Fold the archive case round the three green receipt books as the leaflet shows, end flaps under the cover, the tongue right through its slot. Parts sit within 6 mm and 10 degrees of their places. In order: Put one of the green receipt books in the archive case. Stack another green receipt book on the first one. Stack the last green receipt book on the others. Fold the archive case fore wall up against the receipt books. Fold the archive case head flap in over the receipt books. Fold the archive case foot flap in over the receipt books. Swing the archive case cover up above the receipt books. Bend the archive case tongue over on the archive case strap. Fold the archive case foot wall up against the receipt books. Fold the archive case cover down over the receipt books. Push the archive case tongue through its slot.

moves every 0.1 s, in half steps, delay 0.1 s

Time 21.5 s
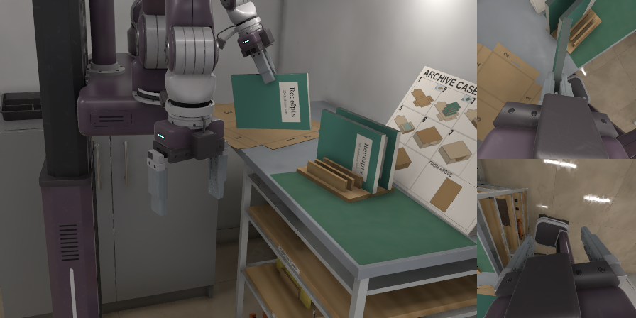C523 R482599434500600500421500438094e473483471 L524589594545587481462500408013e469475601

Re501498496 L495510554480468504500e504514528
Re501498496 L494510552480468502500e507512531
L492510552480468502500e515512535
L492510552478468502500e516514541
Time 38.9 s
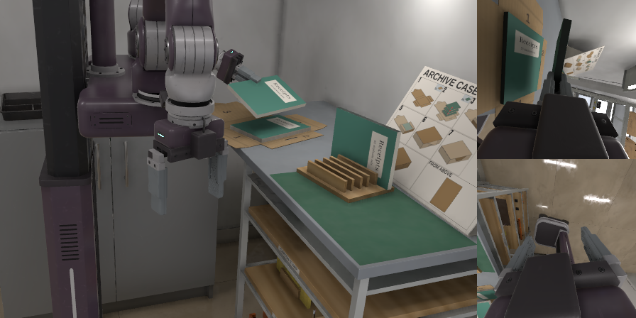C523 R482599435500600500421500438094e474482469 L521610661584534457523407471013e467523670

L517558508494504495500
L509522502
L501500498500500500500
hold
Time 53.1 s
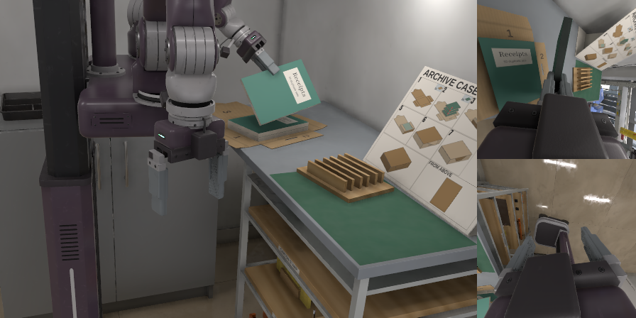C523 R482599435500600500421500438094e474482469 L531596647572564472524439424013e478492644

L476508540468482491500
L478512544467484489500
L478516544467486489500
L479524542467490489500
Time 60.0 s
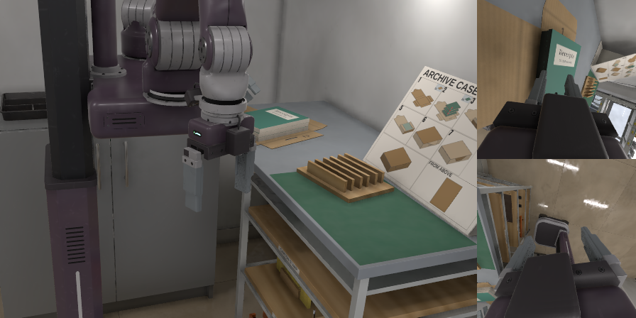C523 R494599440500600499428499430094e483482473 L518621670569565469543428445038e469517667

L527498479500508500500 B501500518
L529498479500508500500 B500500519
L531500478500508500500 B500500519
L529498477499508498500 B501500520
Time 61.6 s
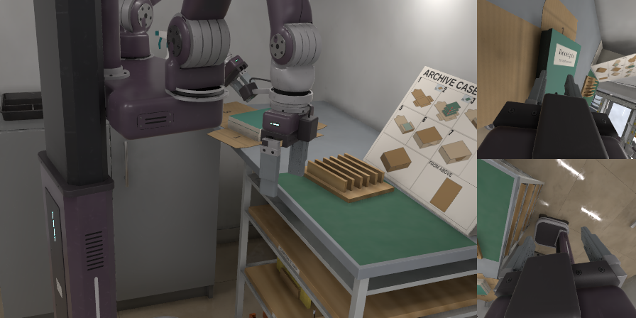C523 R521599457500600499448499414094e502482486 L518621670569565469544428445038e465519664

L540498472501512498500 B500500525
L539498470499510498500 B501500525
L537498470500510500500 B501500526
L540498472500510500500 B501500526
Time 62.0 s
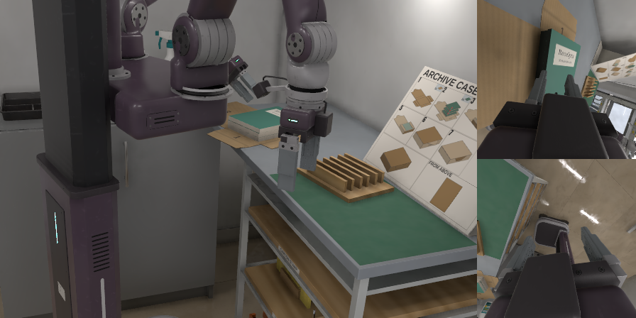C523 R528599463500600499455499411094e507482491 L518621670569565469543428445038e464520662

L540498472500510500500 B501500525
L539498470499510498500 B500500525
L537498470499510498500 B500500526
L537498470500510500500 B501501526
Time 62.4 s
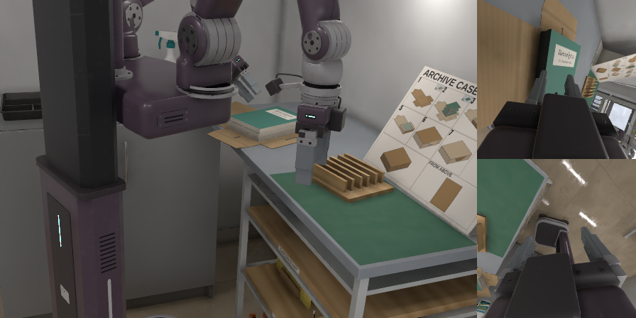C523 R535599470500600499462499408094e511482496 L519621670569565469543429445038e462521661

L538498472500510500500 B501501526
L538498472500510500500 B501500525
L538498472499510498500 B500500525
L537498470499510498500 B500500525
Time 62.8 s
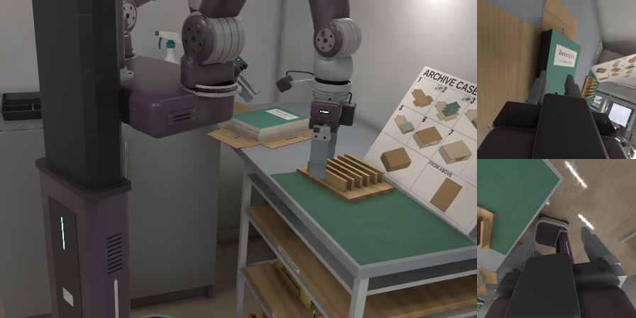C523 R541599478500600499469499405094e515482502 L518621670569566469543429445038e460522659

L535498471500510500500 B501500524
L536496473500510500500 B501500524
L536498475500510500500 B501500524
L534498473499508498500 B500500523
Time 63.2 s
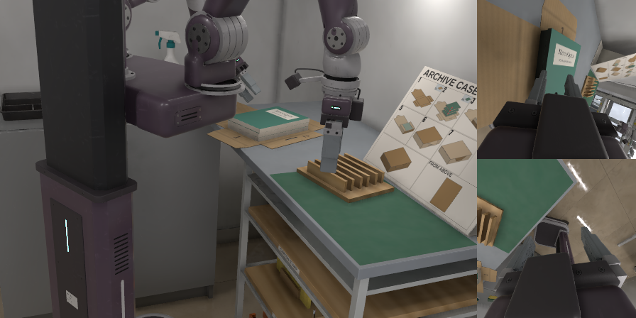C523 R546599485500600499476499403094e519482508 L519621670569566469543429445038e458524657

L534498473501508498500 B500500523
L532498474502510499500 B501500522
L530498474500510500500 B501500522
L532498476500508500500 B500500521
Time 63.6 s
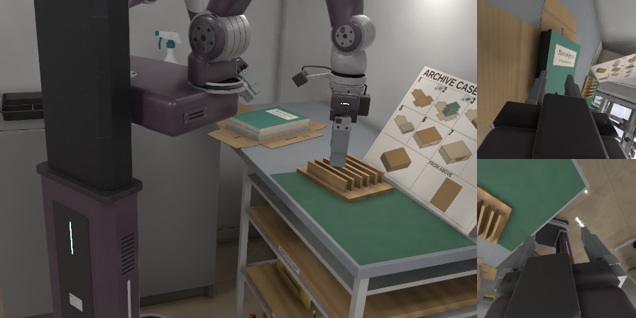C523 R551599493500600499483500402094e522482513 L518621670569565469543429445038e457525656

L531498476500508500500 B500500520
L529496477499508498500 B501500520
L527498478499508498500 B501500520
L525498480500506500500 B500500519
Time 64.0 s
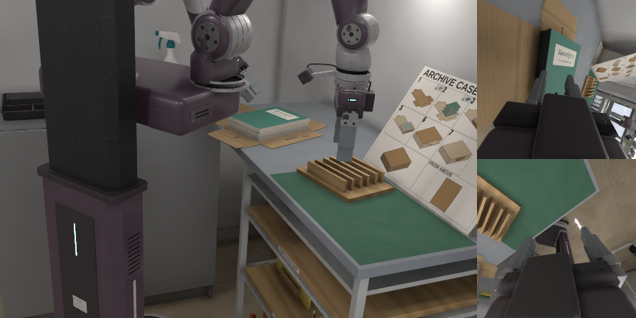C523 R555599500500600499489500401094e524482518 L519621670569565469543429445038e455527654

L525498480500506500500 B500500518
L523496481500506500500 B501500517
L523498481500506500500 B501500516
L522498483499506498500 B500501515
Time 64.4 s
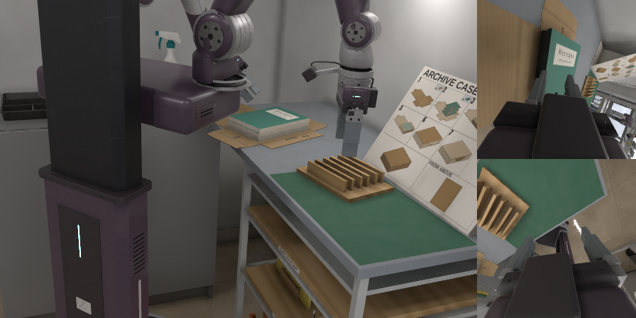C523 R557599506500600500494500400094e526482523 L518621670569566469543429445038e454528653

L520498484499506498500 B500501514
L518498484502506499500 B500500514
L518498484500506500500 B501500513
L518498484500504500500 B501500512
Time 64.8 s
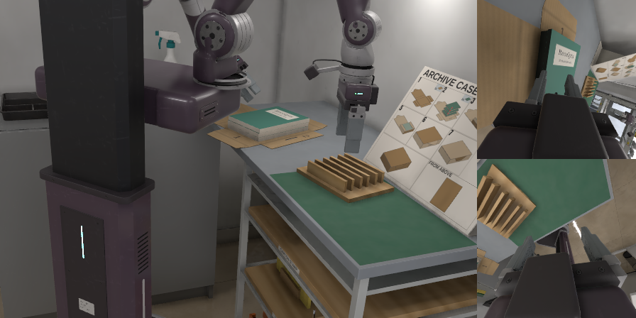C523 R559599511500600499498499400094e527482527 L518621670569565469543429445038e453529652

L516498489500504500500 B500500511
L512498490 B500500510
L511498488499504498500 B500500509
L509498489 B500500508
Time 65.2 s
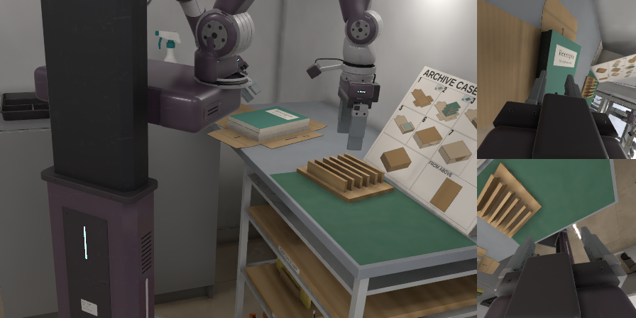C523 R561599515500600499502499400094e528482530 L519621670569566469544429445038e452530651

L510498491500504500500 B500500508
L508496493 B500500507
L507498494 B500500505
L503498495 B500500504
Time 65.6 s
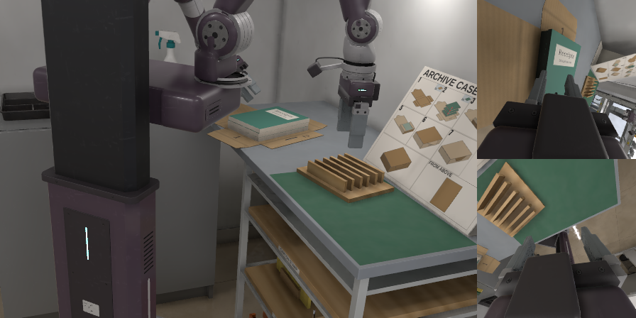C523 R562599518500600499504499400094e529482532 L518621670569565469543428445038e451531650

L501498496502502499500 B500500503
L501496496
B500500501
hold
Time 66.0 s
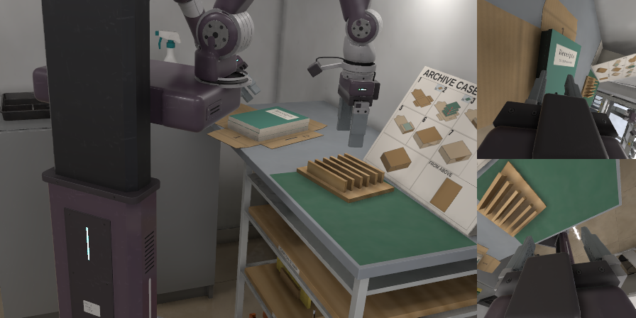C523 R562599519500600500505500400094e529482532 L518621670569566470543429445038e451531650

hold
R497498505500498500491 L498498501502500499503
R495496541496492499500 L499492502515502495500
R492494579493486496483 L499486504529504493496
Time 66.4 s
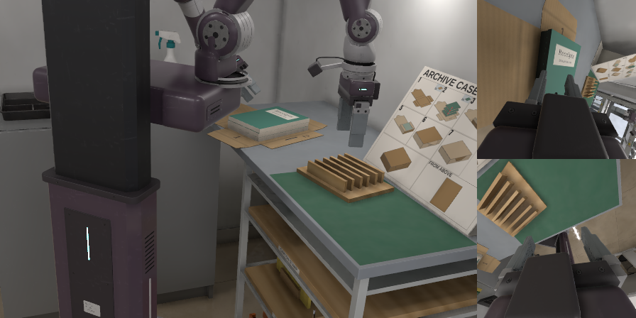C523 R562599520500600500506499400092e529482533 L518621670569566470543429444038e451531649

R491494603490484495500 L498484509538506493500
R492494607493482496491 L500486508539508497496
R492496607493482496500 L499486504537508499500
R494502606493482496490e490506564 L501486502538508501500e503480491
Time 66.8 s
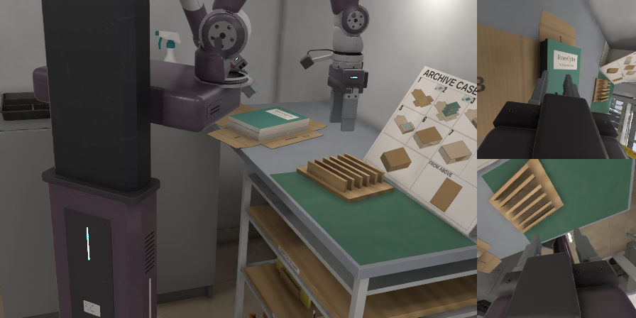C523 R561598539503600492517492402066e527479545 L519618672571568484538443427032e451524646

R494510608493482496500 L499484502537510504500
R494518608493482498491 L499486502537510506496
R492528609495482497500 L499486504537512506500
R491536605494482495490 L502490506536512508500
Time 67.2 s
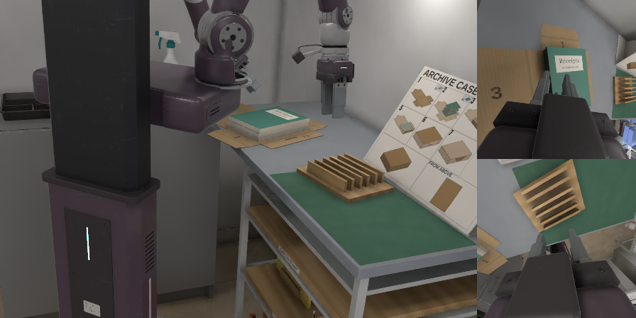C523 R560600562507599485529484406047e526482560 L519615673569572498533466412028e453517642

R490542601494482495500 L502496506534512511500
R490546601493480498491 L502504506533514513496
R491544603493480498500 L499512504532516516500
R493542602493482496491 L499512504532516516500
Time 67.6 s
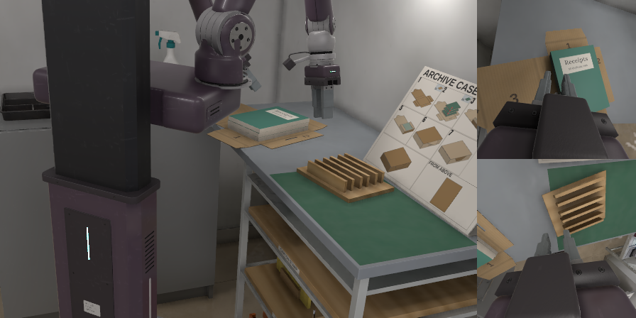C523 R559609584512597480541477412028e529490577 L520615674564576511525492403024e455515638

R495546604494482495500 L497512503530516518500
R497552603494482495490 L496512501529516521496
R496556599493482496500 L496514501529516521500
R494562592493482496492 L497514503527518521500
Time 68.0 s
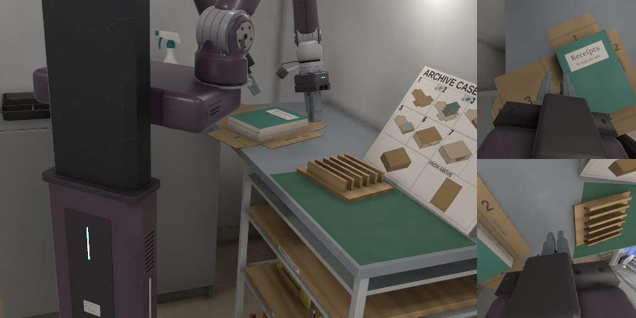C523 R558619606517595476551470419008e529502595 L520618675555581521512517402020e458515634

R495574581495486497500 L497514503523520522500
R497580568499490498500 L497512503522520525496
R499554540 L496512501522520525500
L496512499522520525500
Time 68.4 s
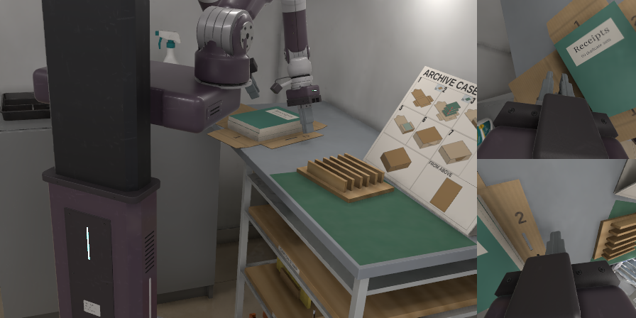C523 R557635623521594472558465427000e528520609 L520621676545585528494534406016e461517632

L493510498522518525500
L493512498522518525495
R498498499500500500500 L494514500519520528500
L494516502515520529500
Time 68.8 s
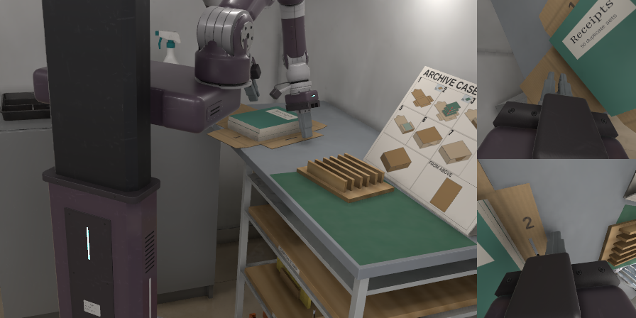C523 R557637625522594474559466427000e528522611 L519624676534587536473546415011e464520629

L494520500508522529500
L494518500504524528497
R498498499 L493518496495526526505
L494516495488526524500
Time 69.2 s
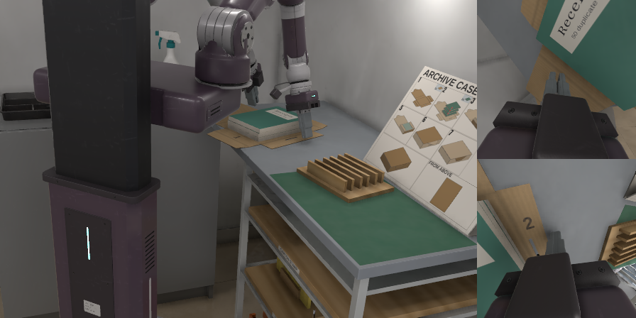C523 R557637625521594473559466427000e528522611 L518629677520590538450543425006e469524628

L496516495482528518500
L498516492478528511494
L500522492478528504500
L502524491479524500500
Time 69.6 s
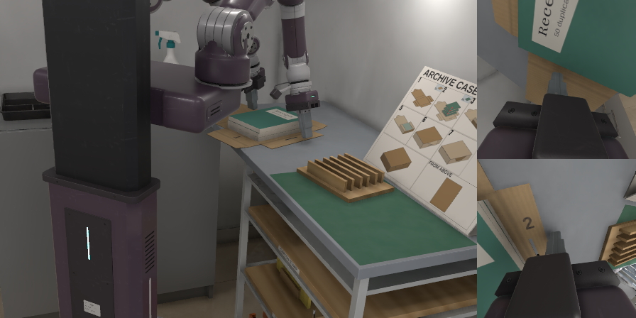C523 R557637625521594473559466427000e528522611 L518632676514596524431526432000e469529631

L498516494487516498500
hold
L498498499
hold
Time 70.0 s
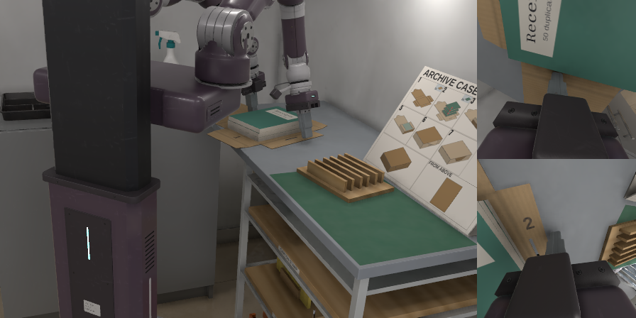C523 R557637625521594473559466427000e528522611 L518636675516598512423520439000e468534635

hold
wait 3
R498496501 L493498498
hold
hold
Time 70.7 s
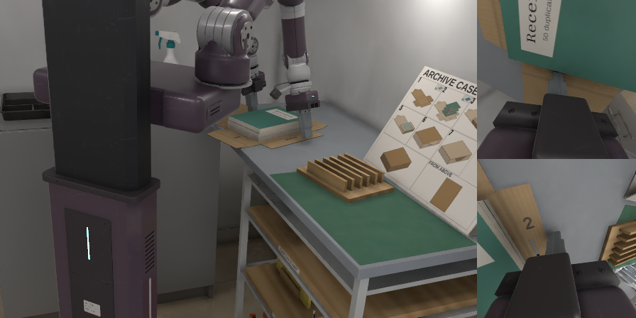C523 R557637625521594473559466427000e528522611 L518636675516598512423520439000e468533635

hold
R491512497 L495512497
R486524494500498500500 L491526497500498500500
R488522495 L491530498
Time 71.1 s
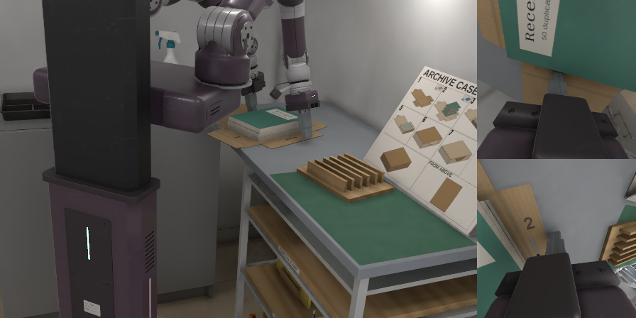C523 R557638625521594473559466427000e528523611 L518637674516598512423520439000e468534635

R491512498 L494522500
R492504500 L496516499
R488504503500500500500 L496516499
R489502505 L496518499
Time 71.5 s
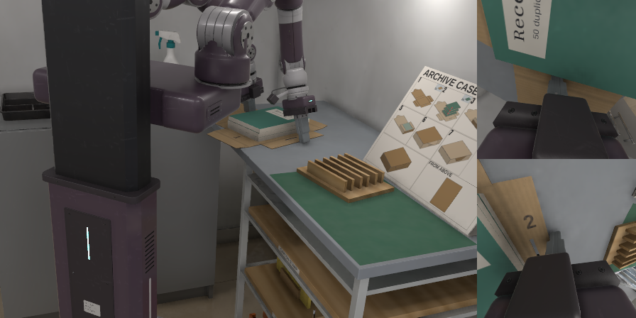C523 R556641624522594474559466427000e527525612 L517641674516598513424521438000e468537635

R490502507
R493500506
R495496506
R495488506502500501500
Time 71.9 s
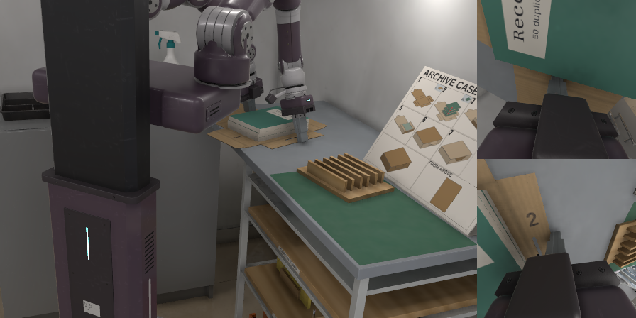C523 R555641625522594473559465427000e527526613 L517641674516598513424521438000e468538635

R495482506505500503500
R495480506511500509500
R494482508517500514500
R492484509524500518500
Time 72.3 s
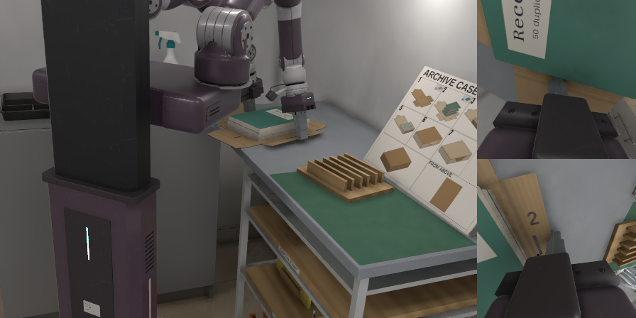C523 R554639625519595476560469426000e527523611 L517641674516598513424520438000e468538635

R490486509528500523500
R490486509528502525500
R490488509530502523500
R493490511529500521500
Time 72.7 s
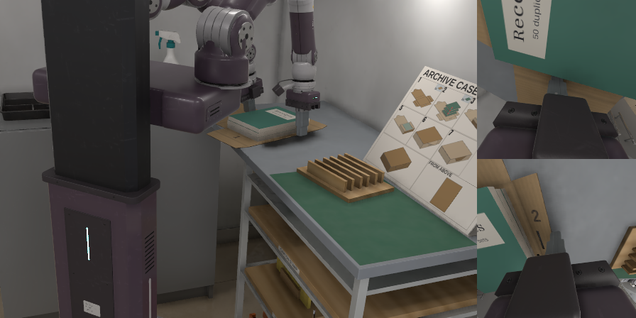C523 R553636627504600494563493423000e533517605 L517641675516598513424521439000e468538636

R494490508528500523500
R493492511528500523500
R490490515530500523500
R485490519528500523500
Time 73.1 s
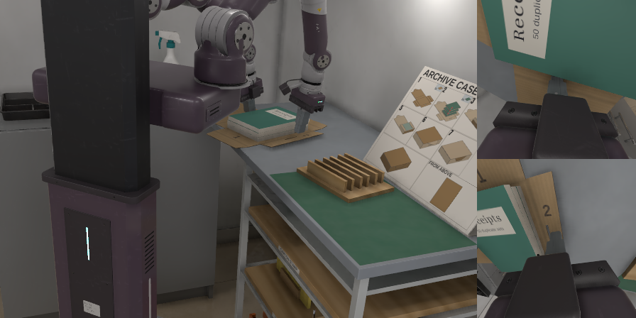C523 R551634629488598515562519424000e538515598 L517641675516598513424521439000e468538636

R480490525525500520500 L495512497
R479492527 L488488493
R481492520502500499500 L477466484499500502500
R496484495494500493500 L452462464497500505500
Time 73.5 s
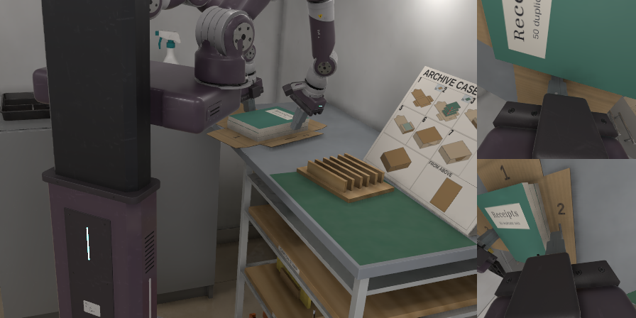C523 R548633634476592530558538428000e541517595 L516641674516598512424520438000e468536635

R514474469488500489500 L431472441495500506500
R519456467483500486500 L421484431493500506500
R515442481481502485500 L421488431494500508500
R515454508486514489500 L425492430494500508500
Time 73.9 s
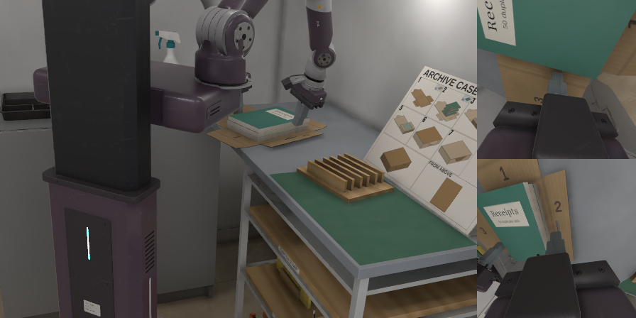C523 R550628630483596523560528426000e538510594 L504635664513599510423516438000e465522632

R517476530494528495500 L434494426492500509500
R520488540502536499500 L455494417491500511500
R520488540504536501500 L473496408489500514500
R522488539506536498500 L488500401488500516500
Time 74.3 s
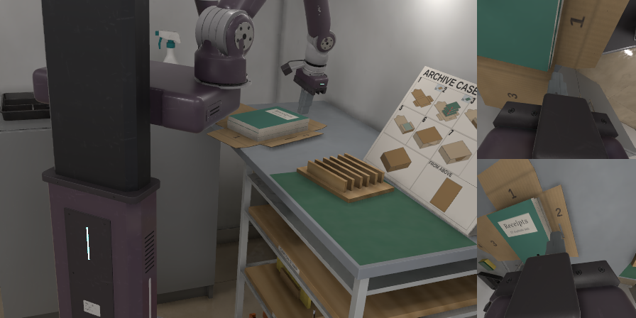C523 R554621635491598520548522415000e535506595 L491634649507600505423509437000e463513627

R525490541506536498500 L497502399486500517500
R525490543506536498500 L503502397486500517500
R523492543504536499500 L507502398486500517500
R523492543506536498500 L513510409487500512500
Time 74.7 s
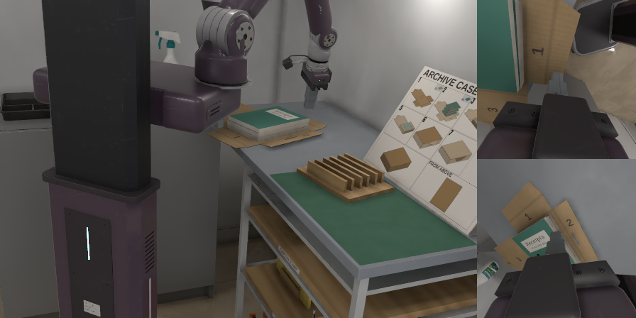C523 R560619644497597525523525406000e534508598 L491634628496600497423495437000e469513617

R523492543506536498500 L515518425490500509500
R523494541506536498500 L510514455
R522496539506536498500 L503504482
R521496537506536498500 L499498496
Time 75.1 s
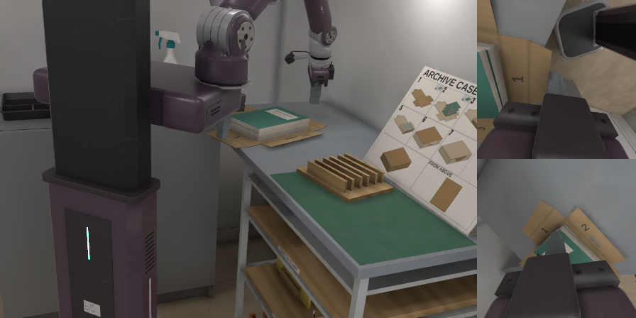C523 R565618653505596528498528404000e534510601 L494637613488599491424485437000e474516609

R521494537506536498500
R523498537506536498500
R526502538506536498500
R525506536506536498500
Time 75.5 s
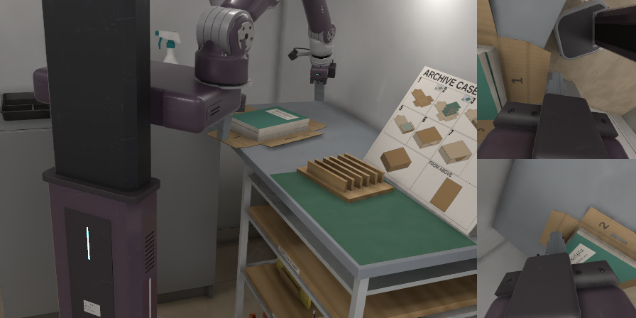C523 R570618661513595529473531409000e534514605 L494637612488599491424485437000e474516608

R522512533504536499500
R517520530504536499500
R516526527506536498500
R512534519506536498500
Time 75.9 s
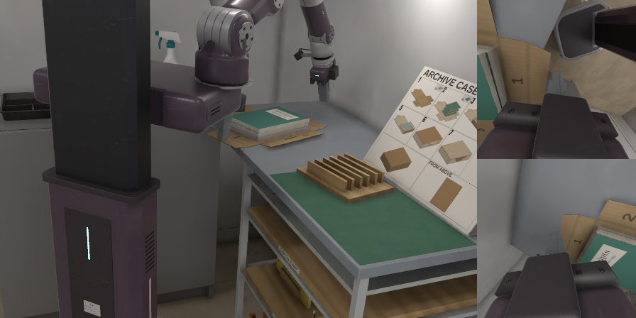C523 R576621669520594527450533420000e534522609 L494637612488599491423485437000e474516608

R508542512506536498500
R505554509504532499500
R506560507504524499500
R503540503504514499500
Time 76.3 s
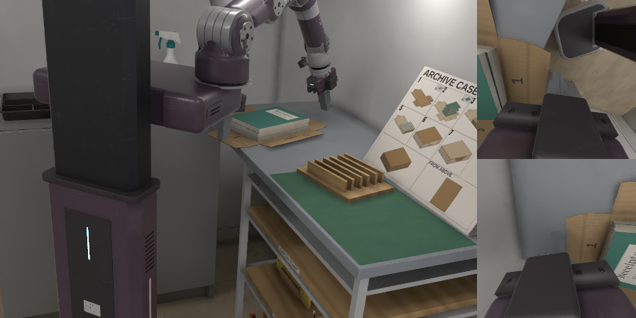C523 R578631673527593524431536437000e534533613 L494637612488599491423485437000e474516608

hold
R498498499
hold
hold
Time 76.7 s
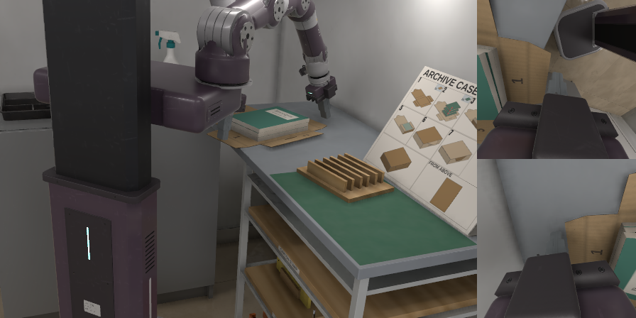C523 R579636673529593523428537442000e534538614 L494637612488599491423485437000e474516608

hold
R490484486496486499500 L512478540505500494500
R484468473492470500500 L526456582509500489500
R482462468492464500500 L533450599511500486500
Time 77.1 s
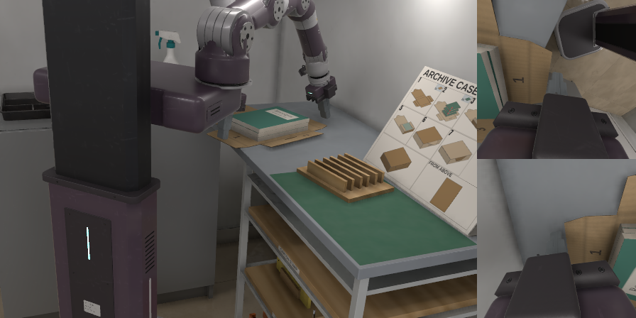C523 R578635672528593523430537439000e534536614 L495636616490599492423487437000e473515610

R483464465492464500500 L536454602511502486500
R485468465492464500500 L539462603511502486500
R488468466492462502500 L542468607513500486500
R487468464490464503500 L542480607513500486500
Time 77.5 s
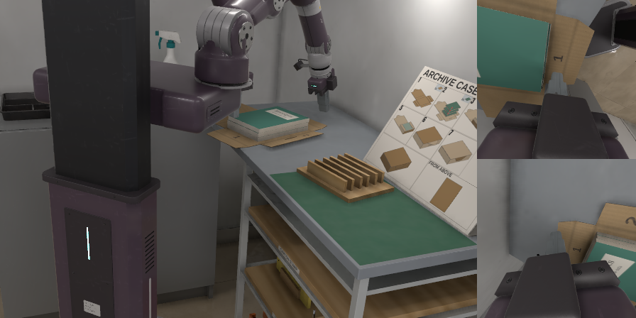C523 R575628666522594525449533421000e534525610 L503626637500600499422499437000e467512618

R486470460490464501500 L542492608513500486500
R483472457490464501500 L542504607513500486500
R483476455490464503500 L538520601513500486500
R480480454490462503500 L532550587511500488500
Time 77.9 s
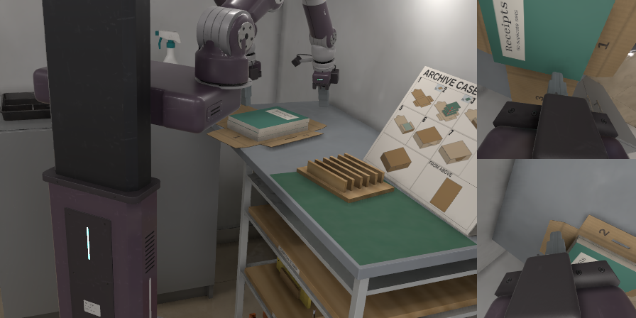C523 R573622658515596524472527408000e535517605 L512624660509599506423511438000e466518627

R480486454490462503500 L524574566510500491500
R482490453492464500500 L511570536
R481494451492464500500 L503548512
R480498452490464501500 L498528501
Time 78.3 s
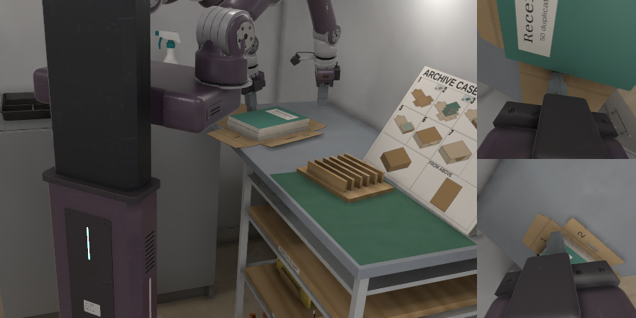C523 R570619649508597521497521402000e535511600 L518637674514598511423518438000e468534634

R480500452490464503500 L498520499501500498500
R480504452490464503500 L498514501
R482508453492464500500 L496516501
R486520458492464500500
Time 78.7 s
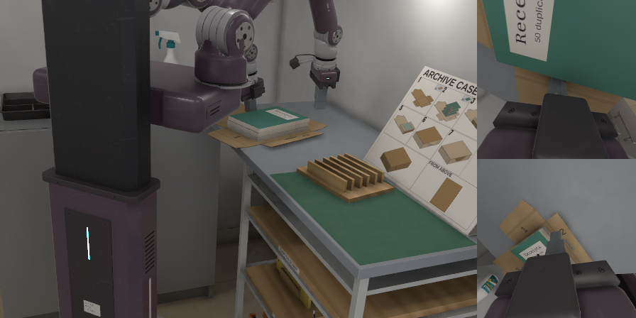C523 R566619638502599516523515404000e536508597 L518641674515598512424520439000e468538635

R487532464490464501500
R490540474490466501500
R491546482492466500500
R492556486494470500500
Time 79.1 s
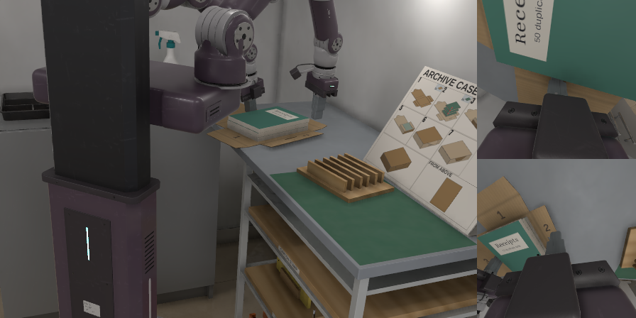C523 R563625631498599510548510413000e538510597 L518641674516598512424520439000e468538635

R492564488494476500500
R491558492
R494544500500496500500
R495524504
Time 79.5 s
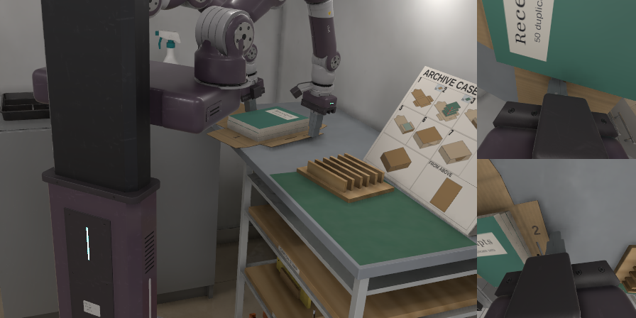C523 R562638628496600505562507422000e541520600 L518641674516598512424520439000e468538635

R495510506
R492502509
R487498512
R489492514501500502500
